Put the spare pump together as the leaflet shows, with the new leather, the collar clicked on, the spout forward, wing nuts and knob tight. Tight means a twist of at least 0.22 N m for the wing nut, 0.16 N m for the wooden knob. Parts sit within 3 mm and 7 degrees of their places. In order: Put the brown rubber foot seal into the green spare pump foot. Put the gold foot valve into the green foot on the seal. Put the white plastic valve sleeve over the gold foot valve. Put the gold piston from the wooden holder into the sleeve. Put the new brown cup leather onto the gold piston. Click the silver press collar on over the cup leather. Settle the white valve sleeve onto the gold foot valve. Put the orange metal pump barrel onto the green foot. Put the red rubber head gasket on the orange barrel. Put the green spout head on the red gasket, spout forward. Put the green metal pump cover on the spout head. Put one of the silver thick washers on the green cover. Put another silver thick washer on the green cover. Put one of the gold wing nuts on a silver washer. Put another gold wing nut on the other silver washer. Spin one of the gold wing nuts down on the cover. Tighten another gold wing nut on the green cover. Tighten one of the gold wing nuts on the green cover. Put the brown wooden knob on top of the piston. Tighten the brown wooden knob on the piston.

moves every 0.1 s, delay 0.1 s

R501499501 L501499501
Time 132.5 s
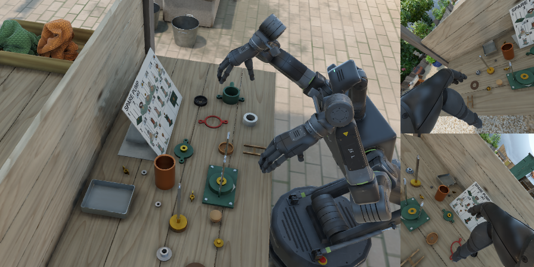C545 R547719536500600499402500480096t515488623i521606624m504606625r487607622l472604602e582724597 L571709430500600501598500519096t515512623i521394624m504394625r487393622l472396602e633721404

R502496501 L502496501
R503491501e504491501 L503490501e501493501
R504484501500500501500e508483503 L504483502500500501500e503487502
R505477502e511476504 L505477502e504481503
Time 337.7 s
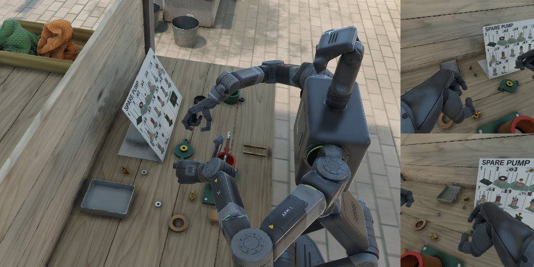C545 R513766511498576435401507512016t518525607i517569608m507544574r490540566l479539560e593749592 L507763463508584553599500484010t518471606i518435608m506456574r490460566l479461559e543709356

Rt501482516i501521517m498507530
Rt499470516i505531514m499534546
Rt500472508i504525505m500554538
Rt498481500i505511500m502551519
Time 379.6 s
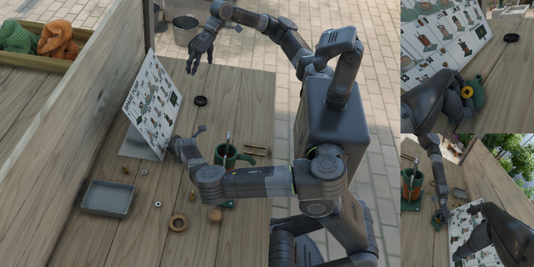C545 R514725561495600493436491424096t515488623i524603625m507606625r490540566l479539560e597708605 L502810527531590530570500429013t518472606i518433608m506457566r490460559l479460554e524735426

L502496500
L502493500m500499499r499499499l500499499
L501490500
L500487499
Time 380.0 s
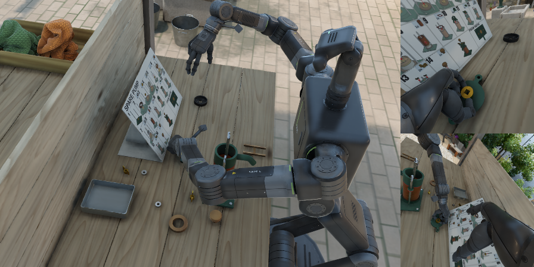C545 R514726562495600493436491424096t515488623i524603625m507606625r490540566l479539560e597708605 L503809528531590530570499429013t517472607i518433608m507456564r490459557l478459552e524735425

L501487499t502483492i502516491m500499499r500498499
L500486498
L500487498
L499489498
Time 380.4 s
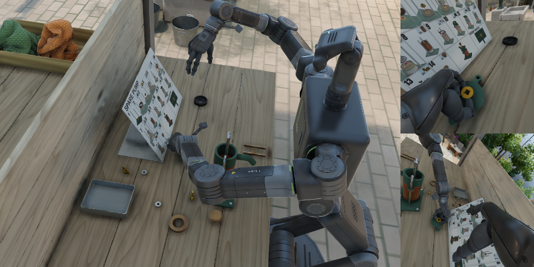C545 R514725561495600493436491424096t515488623i524603625m507606625r490540566l479539560e597708605 L503805528531590530570500429014t517472607i517433608m507455563r490457556l478458551e523732424

hold
hold
hold
L502495498
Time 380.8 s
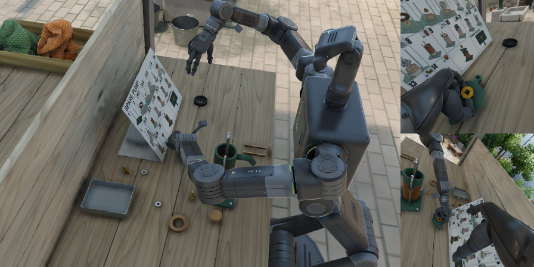C545 R514725561495600493436491424096t515488623i524603625m507606625r490540566l479539560e597708605 L502803527531590530570500429014t517472607i517433608m507455562r490457556l478458551e523732424

L503491496
L504486493
L505481490
L507476488501500499500e494485487
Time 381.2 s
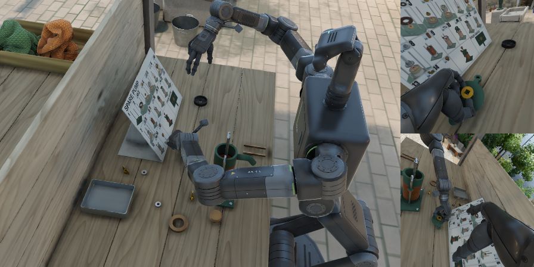C545 R514725561495600493436491424096t515488623i524603625m507606625r490540566l479539560e597708605 L503800526531590530570500429014t517472607i517433608m507455562r490457556l478458551e522731422

L510471488501501499500
L512466486
L513461484
L514457482501501499500
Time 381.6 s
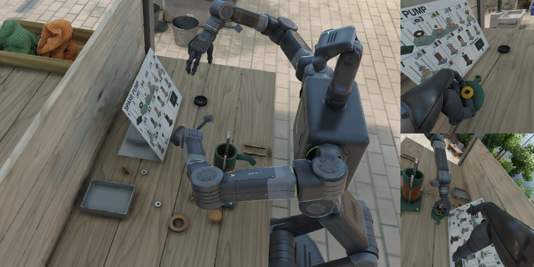C545 R514725561495600493436491424096t515488623i524603625m507606625r490540566l479539560e597708605 L507789521531590531570500428014t517472607i517433608m507455562r490457556l478458551e520724414

L515453481e498473476
L516451480501501499500e499469477
L518451479e501470476
L520451478501501499500e503472476
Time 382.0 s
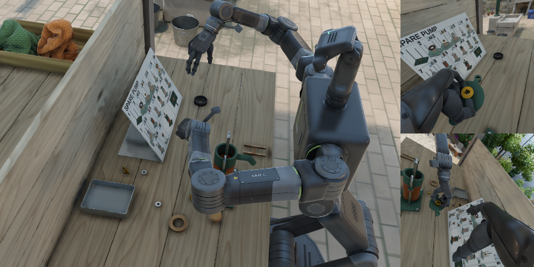C545 R514725561495600493436491424096t515488623i524603625m507606625r490540566l479539560e597708605 L513771514533589532569500428014t517472607i517433608m507455562r490457556l478458551e520714404

L520450479e505472475
L520451479501501498500e506474478
L520452478501502498500e508474477
L521455476e510475476
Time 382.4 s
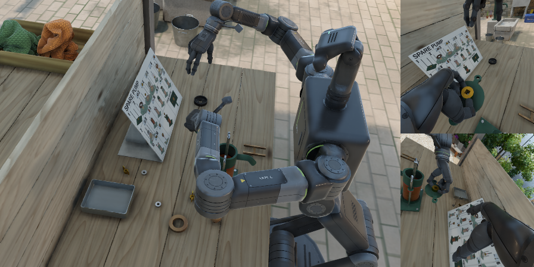C545 R514726561495600493436491424096t515488623i524603625m507606625r490540566l479539560e597708605 L521752506534588533569501427014t517472607i517433608m507455562r490457556l478458551e522703394

Re500500500 L522453475501502499500e512476475
Re499502500 L523457474501502498500e513480475
L523462473e514483474
L522465471501501498500e516487472
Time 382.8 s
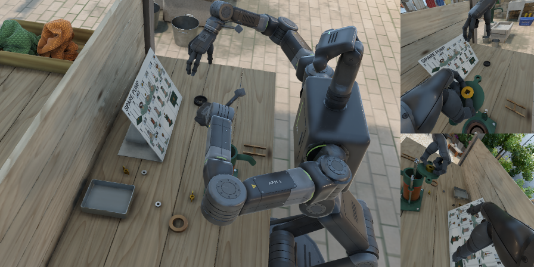C545 R514726561495600493436491424096t515488623i524603625m507606625r490540566l479539560e597708605 L530735496536587533567500426014t517472607i517433608m507455562r490457556l478458551e526694383

L521474469502501498500e518493470
L519489467502502498500
L516503470501502498500
L508516482
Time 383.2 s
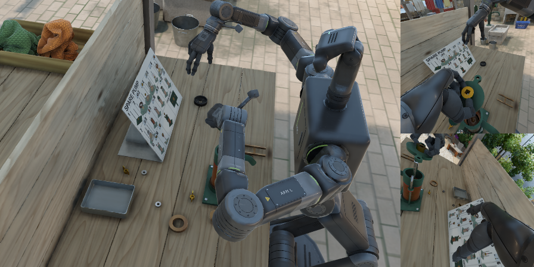C545 R514725561495600493436491424096t515488623i524603625m507606625r490540566l479539560e597708605 L539727484538586534566501425014t517472607i517433608m507455562r490457556l478458551e534691371

L501520496
L498514503
L499505502
hold
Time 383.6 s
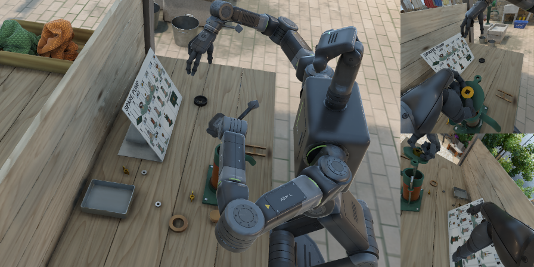C545 R514726561495600493436491424096t515488623i524603625m507606625r490540566l479539560e597708605 L539734482540585534565500424014t517472607i517433608m507455562r490457556l478458551e535696368

hold
hold
L502497498500501500500
L502498499499502500500
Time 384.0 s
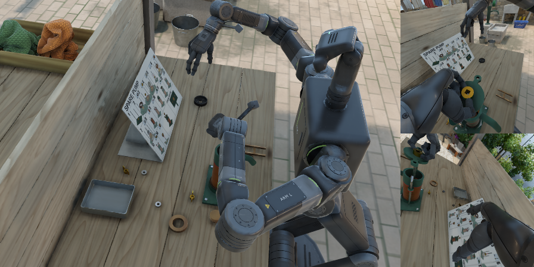C545 R514725561495600493436491424096t515488623i524603625m507606625r490540566l479539560e597708605 L540734482540585534565500424014t517472607i517433608m507455562r490457556l478458551e535696368

L502501499
L501503499499501500500
L501505499
L501506499
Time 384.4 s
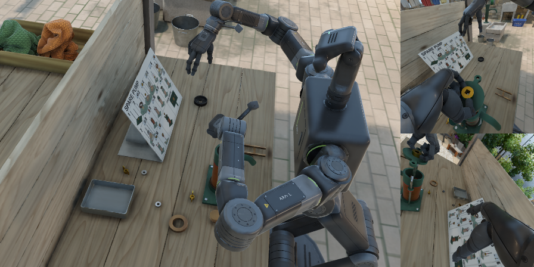C545 R514725561495600493436491424096t515488623i524603625m507606625r490540566l479539560e597708605 L540736482540586532564498423014t517472607i517433608m507455562r490457556l478458551e535696368

L501507498
L501506498
L500506498
L501507498
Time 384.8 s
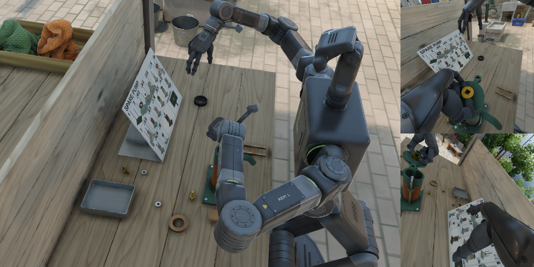C545 R514725561495600493436491424096t515488623i524603625m507606625r490540566l479539560e597708605 L540740482540586532564498423014t517472607i517433608m507455562r490457556l478458551e534698368

L501507498e500502501
L500507499e500500501
Re500501500 L500506500
L500505500
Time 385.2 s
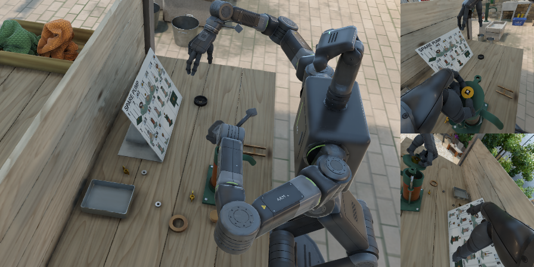C545 R514725561495600493436491424096t515488623i524603625m507606625r490540566l479539560e598708605 L540743482540586532564498423014t517472607i517433608m507455562r490457556l478458551e534699368

L500505499
hold
hold
hold
L501500498
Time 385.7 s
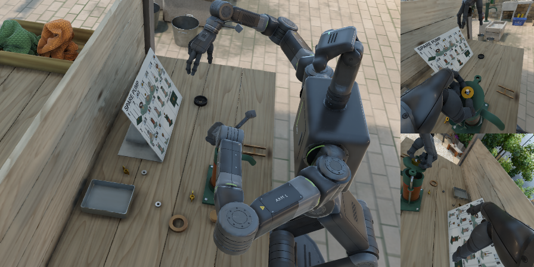C545 R514725561495600493436491424096t515488623i524603625m507606625r490540566l479539560e597708605 L540745482540586532564498423014t517472607i517433608m507455562r490457556l478458551e534701368

L500502498500500499500
L500504498
L500504499501500499500
L500503499
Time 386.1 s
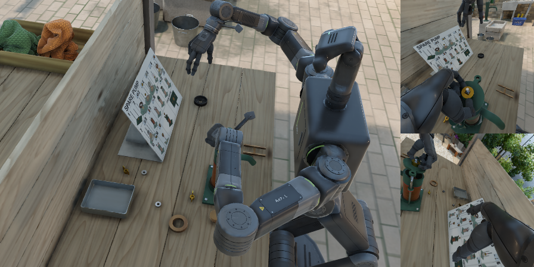C545 R514725561495600493436491424096t515488623i524603625m507606625r490540566l479539560e597708605 L540746482541585532564498423014t517472607i517433608m507455562r490457556l478458551e534702368

L500503499
L501503499
L501503499
L501501499
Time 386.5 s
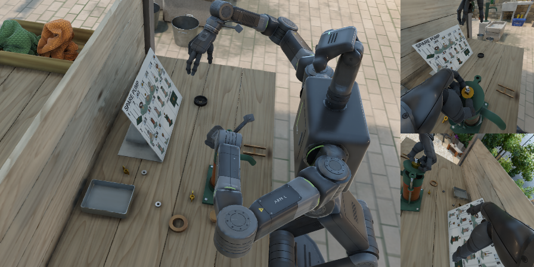C545 R514725561495600493436491424096t515488623i524603625m507606625r490540566l479539560e597708605 L540749482542585532564498423014t517472607i517433608m507455562r490457556l478458551e534704368

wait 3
L501498498
L501501498e500498502
L501505498e500500502
L501509499e499504503
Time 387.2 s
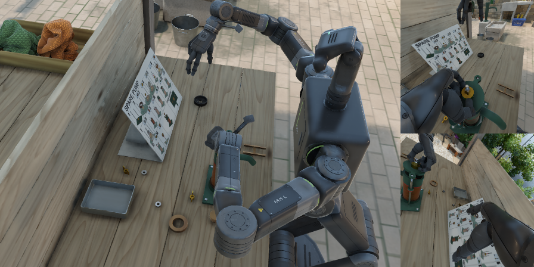C545 R514725561495600493436491424096t515488623i524603625m507606625r490540566l479539560e597708605 L540750482542585532564498423014t517472607i517433608m507455562r490457556l478458551e534704368

L501512500e499507502
L501513500
L500510499
L500506498
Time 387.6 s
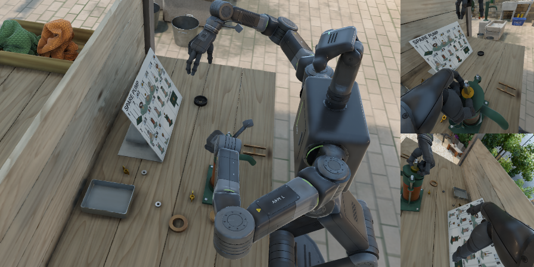C545 R514725561495600493436491424096t515488623i524603625m507606625r490540566l479539560e597708605 L540755482542585532564498423014t517472607i517433608m507455562r490457556l478458551e533706369

hold
L501499499
hold
hold
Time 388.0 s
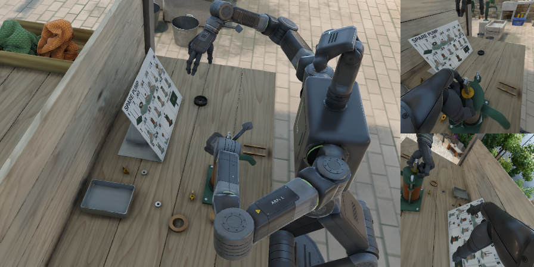C545 R514725561495600493436491424096t515488623i524603625m507606625r490540566l479539560e597708605 L540757482542585532564498423014t517473607i517433608m507455562r490457556l478458551e533707369

L501500499t502487494i502512495
Lt501495498i501504498
Lt500501500i500499500
Lt500502500
Lt500503500i500498500
Lt500503501i500498500
Lt499505501i499494500m500501502r500501501l500501501
Lt499505500i499493500m500501506r500500503l500502504
Lt499505500i499493500r500501504l500501503
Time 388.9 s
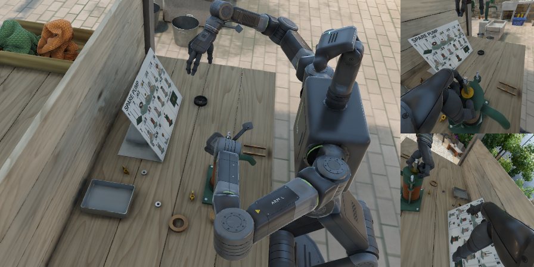C545 R514725561495600493436491424096t515488623i524603625m507606625r490540566l479539560e597708605 L540757482542585532564498423021t517478608i517428608m507455564r490457557l478459552e533708369

Lt499503499m499500506r500503505l501502504
L500499499t500501499m499500506r500502506l501502503
L501494499r500500504l501501503
L502487499m500500503r500499503
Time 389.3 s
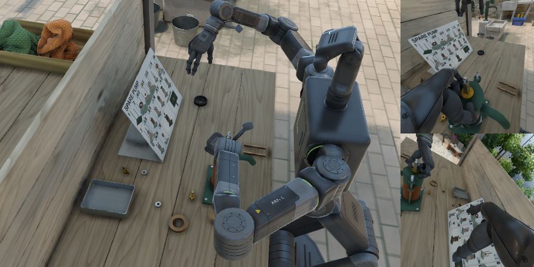C545 R514725561495600493436491424096t515488623i524603625m507606625r490540566l479539560e597708605 L540757482542585532564498423027t516481607i516424607m506456571r490460562l479461557e533708369

L501481500i500502500r500500502l500500501
L499478499l500500501
L493474494i500502500
L487471488i500501500l500499501
